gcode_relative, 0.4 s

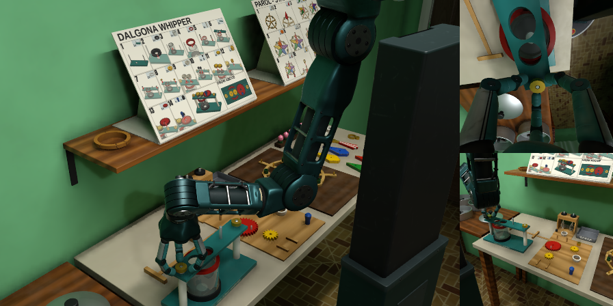R 239 306 943, 0 0 -100, -89 46 0, 35, tips 0 -25 152, 22 13 152, -23 13 152. Base. Camera -525 797 1698, 68 -57 -45, -64 -77 0

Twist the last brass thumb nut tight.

G91 G1 X-1.0 Y2.6 Z-0.4 A0.0 B0.0 C8.1 S36.7
M100 (thumb) 0.0 -1.1 0.3
